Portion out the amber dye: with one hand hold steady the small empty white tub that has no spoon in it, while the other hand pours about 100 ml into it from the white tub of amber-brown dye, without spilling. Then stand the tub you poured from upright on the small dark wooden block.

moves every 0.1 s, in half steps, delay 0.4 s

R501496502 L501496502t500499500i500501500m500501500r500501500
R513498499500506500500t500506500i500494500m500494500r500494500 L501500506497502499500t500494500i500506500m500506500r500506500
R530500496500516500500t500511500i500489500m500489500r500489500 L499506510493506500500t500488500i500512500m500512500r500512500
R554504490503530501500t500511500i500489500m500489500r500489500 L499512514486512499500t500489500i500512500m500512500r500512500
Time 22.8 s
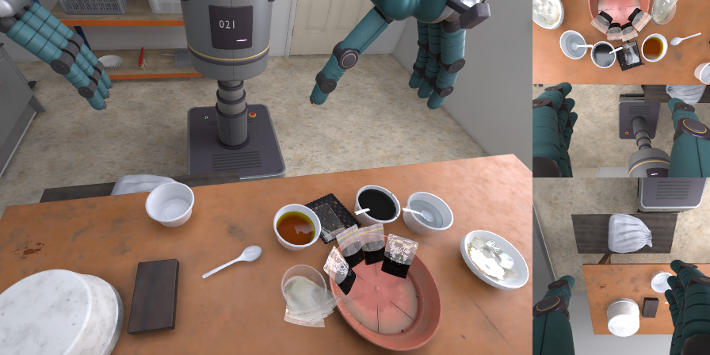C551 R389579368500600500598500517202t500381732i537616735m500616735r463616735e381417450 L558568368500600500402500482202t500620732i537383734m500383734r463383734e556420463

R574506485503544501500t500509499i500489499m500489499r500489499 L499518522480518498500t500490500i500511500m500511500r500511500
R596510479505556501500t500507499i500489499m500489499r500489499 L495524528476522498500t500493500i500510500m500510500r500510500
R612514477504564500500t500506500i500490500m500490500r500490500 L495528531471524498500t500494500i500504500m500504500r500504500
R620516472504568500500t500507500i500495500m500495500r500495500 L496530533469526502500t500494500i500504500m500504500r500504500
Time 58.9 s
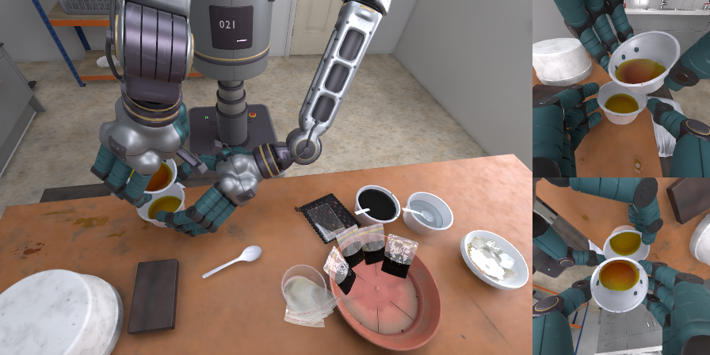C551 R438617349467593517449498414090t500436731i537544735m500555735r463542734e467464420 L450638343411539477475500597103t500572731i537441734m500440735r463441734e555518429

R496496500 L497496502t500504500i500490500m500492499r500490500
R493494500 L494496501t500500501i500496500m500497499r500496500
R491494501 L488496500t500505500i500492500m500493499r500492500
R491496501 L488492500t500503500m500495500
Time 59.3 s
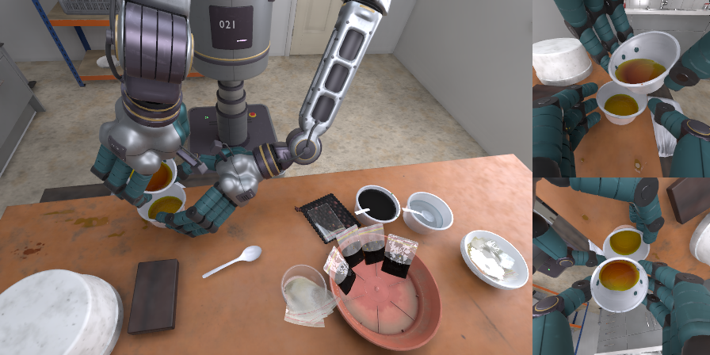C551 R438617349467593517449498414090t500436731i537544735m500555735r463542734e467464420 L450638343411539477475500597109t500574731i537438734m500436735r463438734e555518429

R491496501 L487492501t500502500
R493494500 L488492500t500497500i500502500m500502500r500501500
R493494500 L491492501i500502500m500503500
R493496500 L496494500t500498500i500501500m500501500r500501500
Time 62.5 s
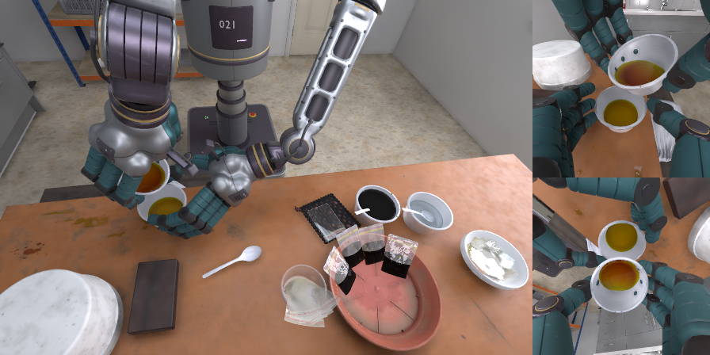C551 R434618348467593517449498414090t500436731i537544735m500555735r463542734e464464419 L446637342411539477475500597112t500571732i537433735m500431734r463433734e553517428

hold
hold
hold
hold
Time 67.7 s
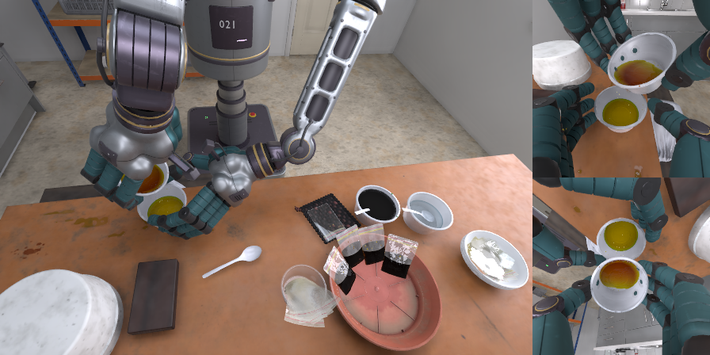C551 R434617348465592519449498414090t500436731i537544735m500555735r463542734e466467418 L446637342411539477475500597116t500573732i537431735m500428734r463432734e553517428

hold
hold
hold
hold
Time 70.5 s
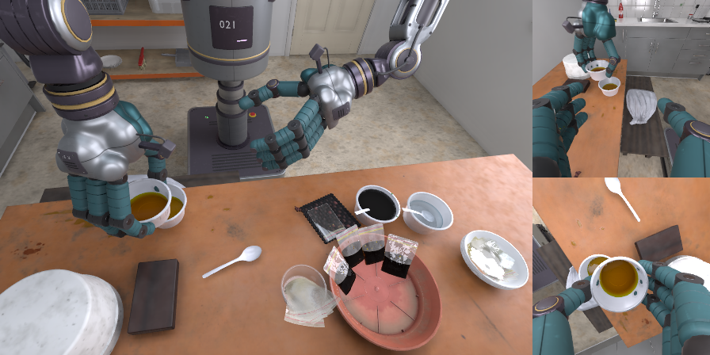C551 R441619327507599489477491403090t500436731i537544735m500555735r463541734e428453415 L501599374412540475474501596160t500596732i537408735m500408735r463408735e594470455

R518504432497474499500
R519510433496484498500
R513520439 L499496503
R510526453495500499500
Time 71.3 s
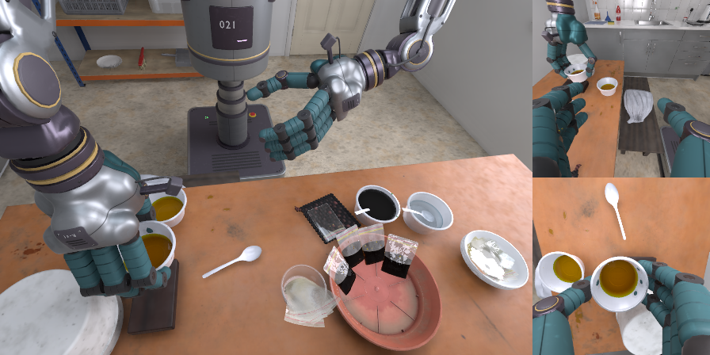C551 R448622301512599494515492401090t500436731i537544735m500555735r463541734e426484405 L505596377411539477475500597160t500595732i537408735m500407735r463408735e595467457

hold
hold
hold
R498494504
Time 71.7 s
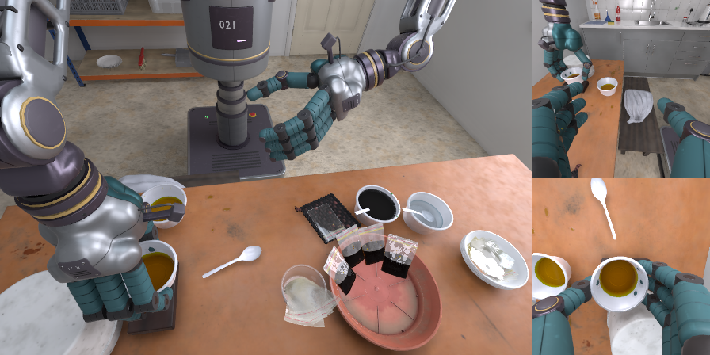C551 R449628295512599493515492401090t500436731i537544735m500555735r463541734e428499404 L505596377411539477475500597160t500595732i537408735m500407735r463408735e595467457

hold
hold
hold
hold
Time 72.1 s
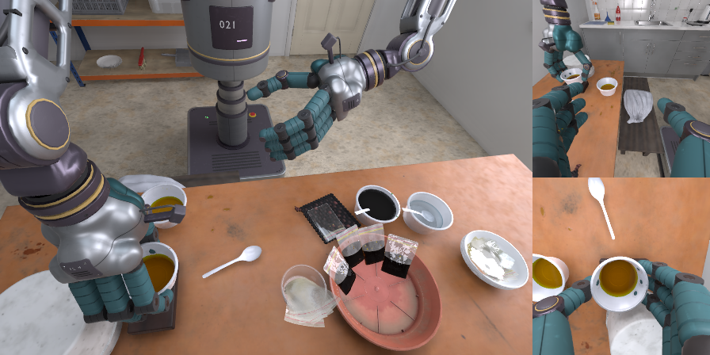C551 R450628294512599492515490402090t500436731i537544735m500555735r463541734e428498404 L505596377411539477475500597160t500595732i537408735m500407735r463408735e595467457

R498500504
R497504502
R497508502
R498510501
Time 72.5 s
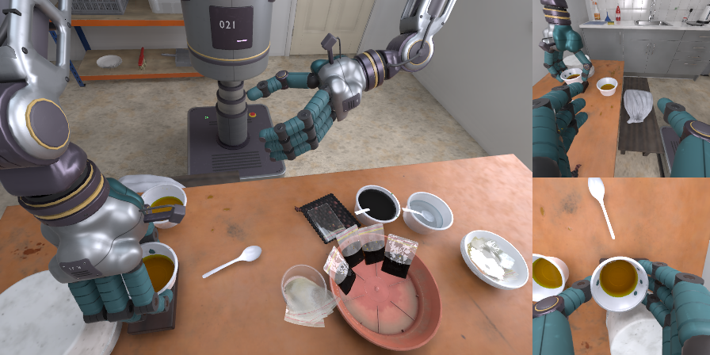C551 R449628294512599492515490402090t500436731i537544735m500555735r463541734e428498404 L505596377411539477475500597160t500595732i537408735m500407735r463408735e595468457

R498508501
R498508504
R499504503
R500504504
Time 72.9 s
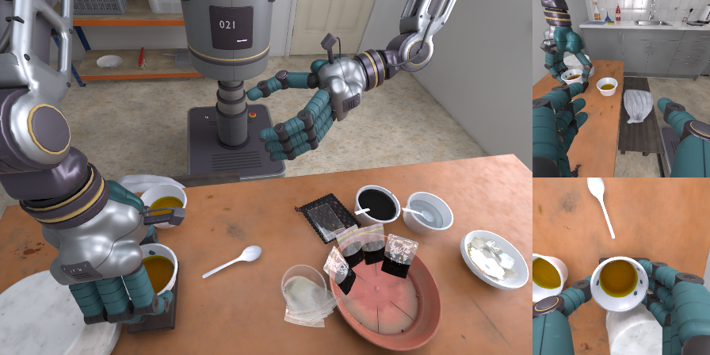C551 R449630294512599492515490402090t500436731i537544735m500555735r463541734e428500404 L505596377411539477475500597160t500595732i537408735m500407735r463408735e595468457

hold
hold
R498494504
hold
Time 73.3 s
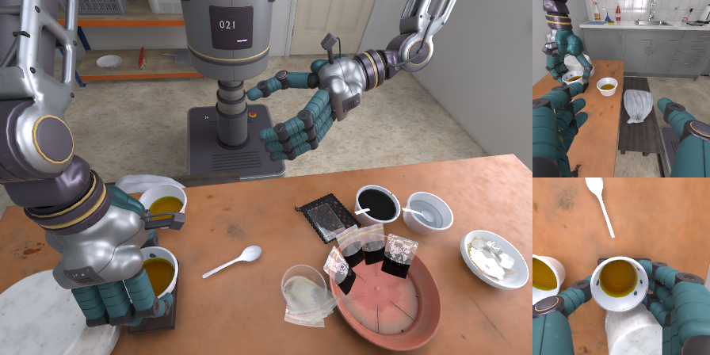C551 R449633294512599492515490402090t500436731i537544735m500555735r463541734e428504404 L505596377411539477475500597160t500595732i537408735m500407735r463408735e595467457

hold
R499498505
R499500505
R499500505
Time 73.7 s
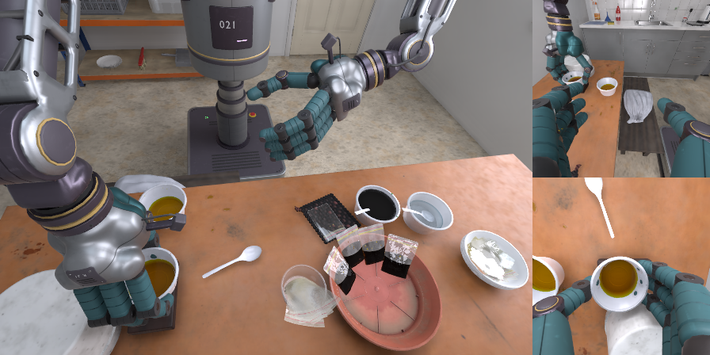C551 R449633293512599492515490402090t500436731i537544735m500555735r463541734e428504404 L505596377411539477475500597160t500595732i537408735m500407735r463408735e595467457

R500498504
Rt500507500i500494499m500495499r500497500
hold
hold
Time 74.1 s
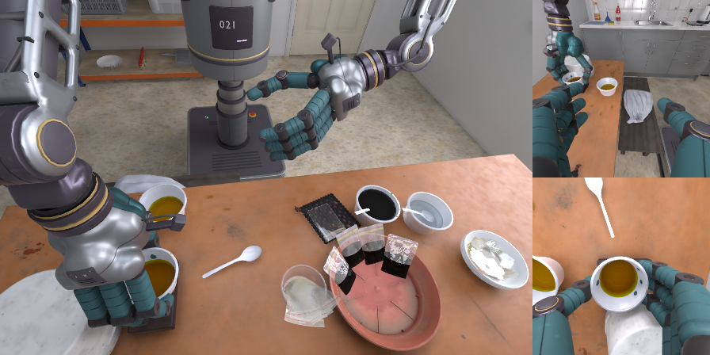C551 R449634294512599492515490402090t500436731i537544735m500555735r463541734e428505404 L505596377411539477475500597160t500595732i537408735m500407735r463408735e595468457

R498498504t500504500i500497500m500498500r500498500
Rt500500499i500501500m500501500r500500499
Rt500499500r500501500
Rt500498500i500502500m500502500r500502500
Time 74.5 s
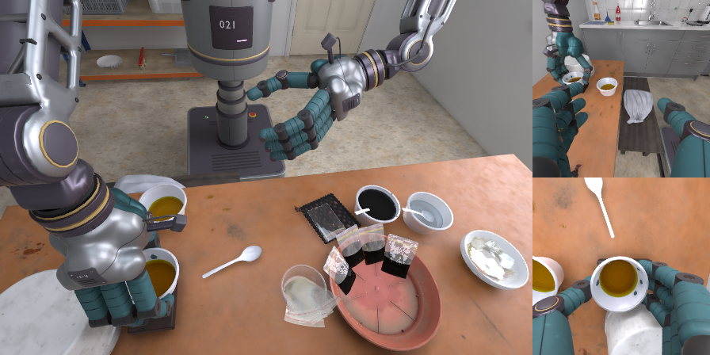C551 R449634294512599492515490402090t500436731i537544735m500554735r463541734e428505404 L505596377411539477475500597160t500595732i537408735m500407735r463408735e595468457

Rt500498500i500502500m500502500r500503500
R499496505t500497500i500503500m500503500r500504500
Rt500491500i500514499m500508500r500514500
Rt500486500i500525499m500513499r500524500
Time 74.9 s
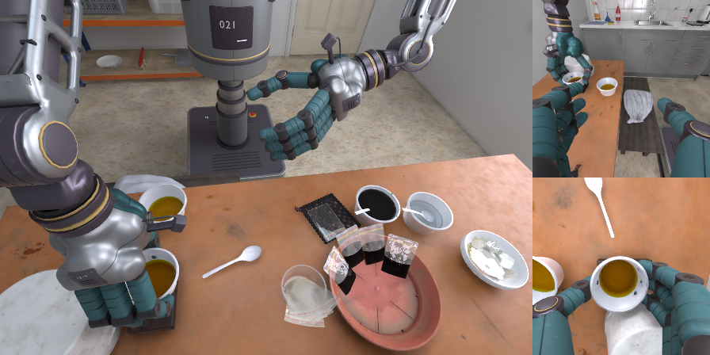C551 R449634293512599492515490402093t500435731i537545735m500556735r463542734e428506404 L505596377411539477475500597160t500595732i537408735m500407735r463408735e595468457

Rt500483501i500526500m500516500r500528501
Rt500482501i500523500m500518500r500526500
Rt500482500i500519500m500518500r500522500
Rt500486500i500513500m500514500r500515500
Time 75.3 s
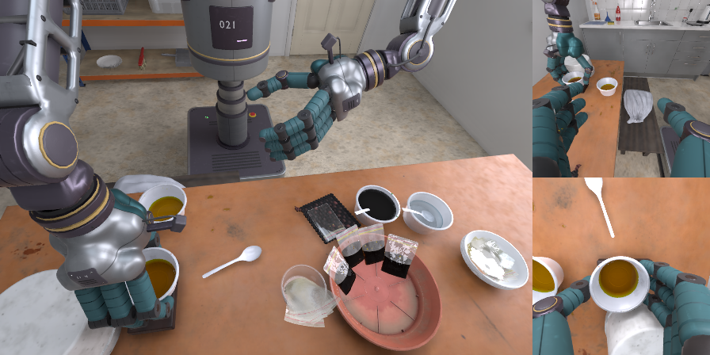C551 R449635294512599492515490402100t500431731i537550735m500559735r463547734e428505404 L505596377411539477475500597160t500595732i537408735m500407735r463408735e595468457

Rt500493500
Rt500499500
Rt500503500
Rt500505500
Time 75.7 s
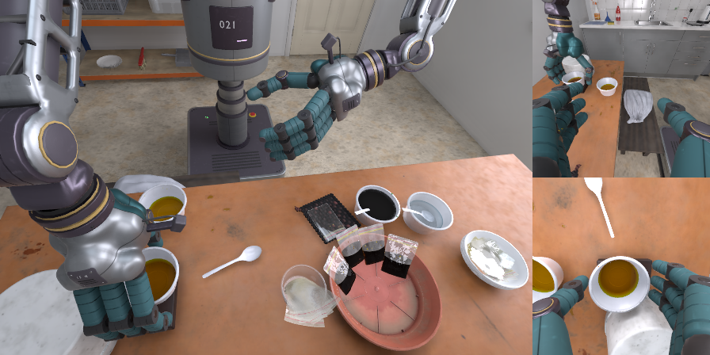C551 R449635293512599492515490402140t500411732i537580735m500580735r463579735e428505404 L505596377411539477475500597160t500595732i537408735m500407735r463408735e595468457

R500488504t500499500i500505500m500505500r500505500
R500474504t500497500i500506500
R498456504
R499440505
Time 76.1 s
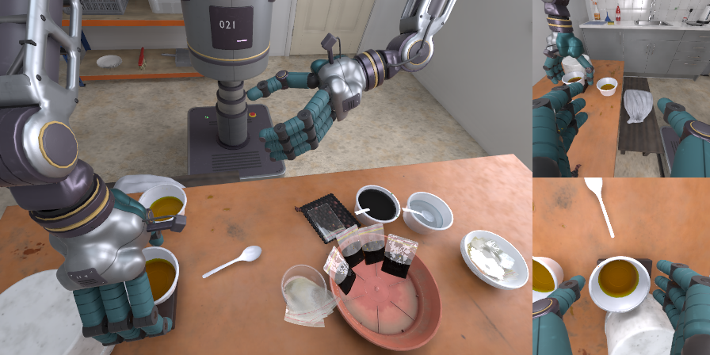C551 R449635294512599492515490402153t500406732i537587735m500588735r463587735e428505404 L505596377411539477475500597160t500595732i537408735m500407735r463408735e595468457

R498422508
R496410516
R488406528
R486408543
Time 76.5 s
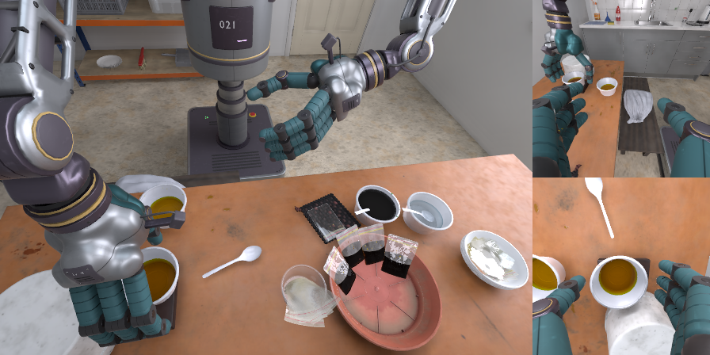C551 R449630293512599491514490402158t500405732i537592735m500592735r463592735e427500404 L505596377411539477475500597160t500595732i537408735m500407735r463408735e595468457

R483414554
R480420562
R481430559
R483440554
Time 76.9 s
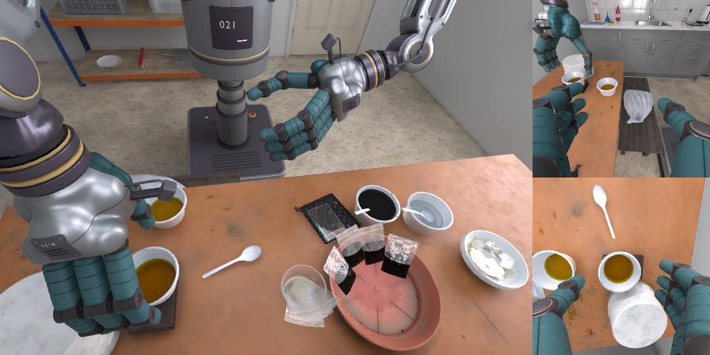C551 R448613296512599490514488402159t500405732i537593735m500592735r463592735e425480406 L505596377411539478476500597160t500595732i537408735m500407735r463408735e595468457

R487454542
R490466531
R493478520
hold
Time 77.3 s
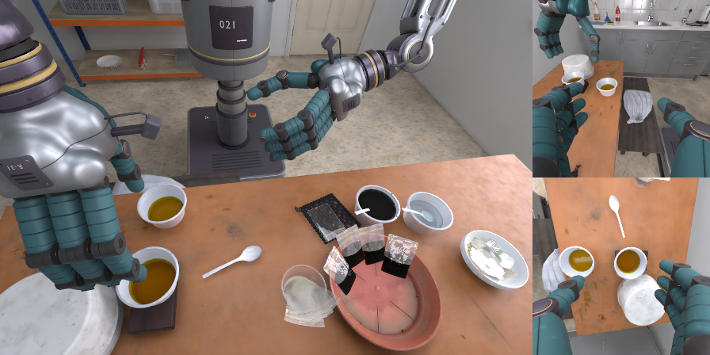C551 R444597308512599489514487402159t500405732i537593735m500592735r463592735e420454414 L505595377411539478476500597160t500595732i537408735m500407735r463408735e595468457

hold
hold
hold
hold
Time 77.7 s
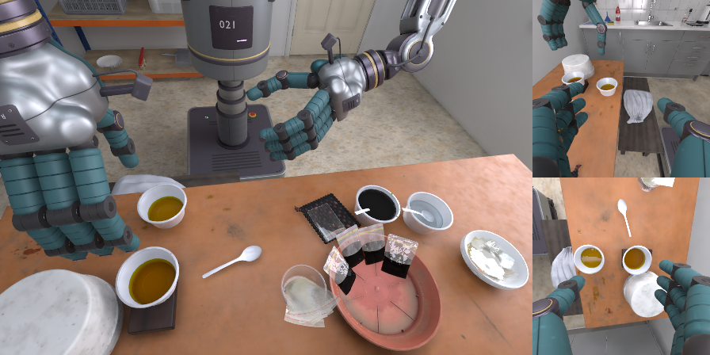C551 R442589315512599490514488402159t500405732i537593735m500592735r463592735e418445419 L505596377411539477476500597160t500595732i537408735m500407735r463408735e595468457

hold
R501496502
hold
hold
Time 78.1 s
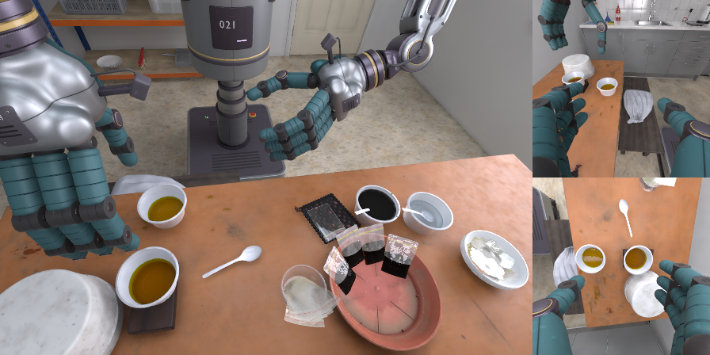C551 R442589315512599492514490402159t500405732i537593735m500592735r463592735e418446418 L505596377411539477475500597160t500595732i537408735m500407735r463408735e595468457

hold
hold
hold
hold
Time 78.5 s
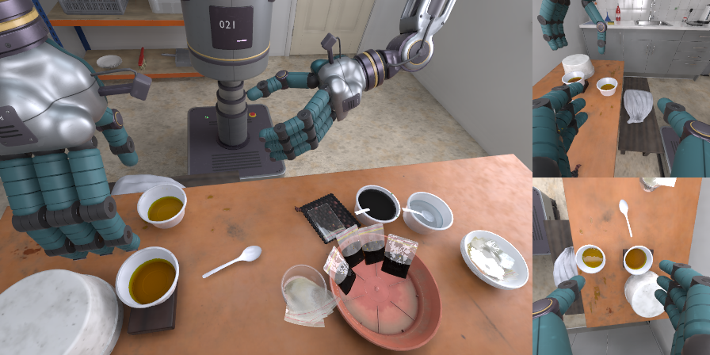C551 R442589315512599492514490402159t500405732i537593735m500592735r463592735e418446418 L505596377411539477475500597160t500595732i537408735m500407735r463408735e595468457

hold
hold
hold
hold
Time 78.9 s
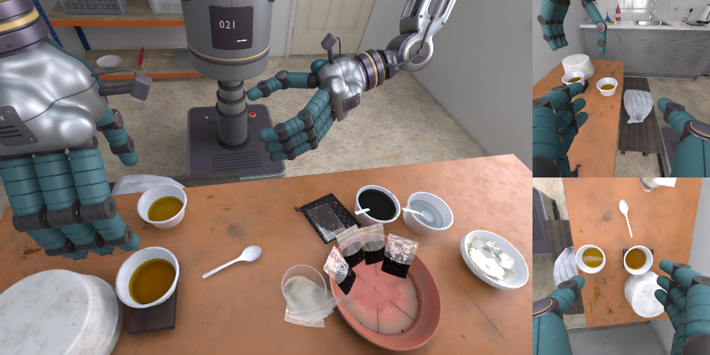C551 R442589315512599492514490402159t500405732i537593735m500592735r463592735e418446418 L505596377411539477475500597160t500595732i537408735m500407735r463408735e595468457

hold
hold
hold
hold
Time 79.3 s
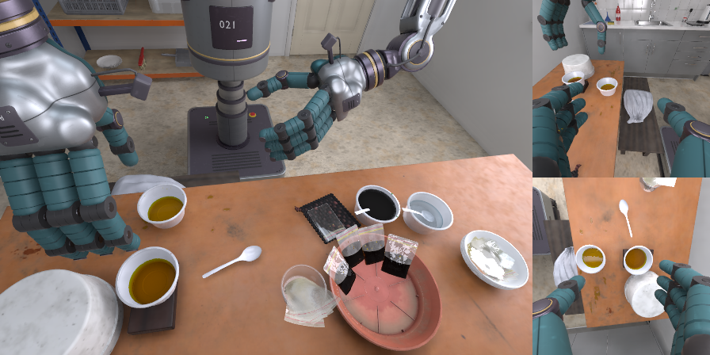C551 R442589315512599492514490402159t500405732i537593735m500592735r463592735e418446418 L505596377411539477475500597160t500595732i537408735m500407735r463408735e595468457

hold
hold
hold
hold
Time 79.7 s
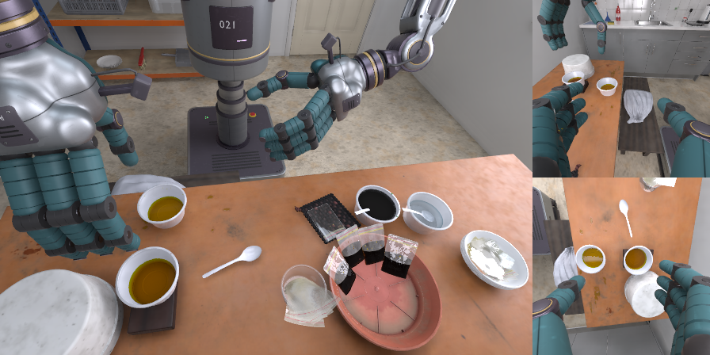C551 R442589315512599492514490402159t500405732i537593735m500592735r463592735e418446418 L505596377411539477475500597160t500595732i537408735m500407735r463408735e595468457

done
